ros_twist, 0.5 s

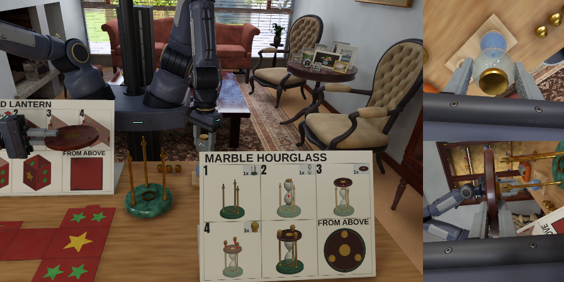R 494 -91 229, -9 100 0, -1 0 -100, 12. L 341 311 140, 0 0 -100, -69 -72 0, 55. Base. Camera 1221 332 615, -89 0 -46, -2 100 3

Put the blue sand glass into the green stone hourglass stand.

right_twist: {linear: {x: 0.000, y: 0.000, z: 0.000}, angular: {x: 0.00, y: 0.00, z: 0.00}}
right_gripper: {position: 0.000}
left_twist: {linear: {x: -0.001, y: 0.001, z: 0.023}, angular: {x: 0.00, y: 0.00, z: 0.00}}
left_gripper: {position: 0.051}
cmd_vel: {linear: {x: 0.000, y: 0.000}, angular: {z: 0.000}}
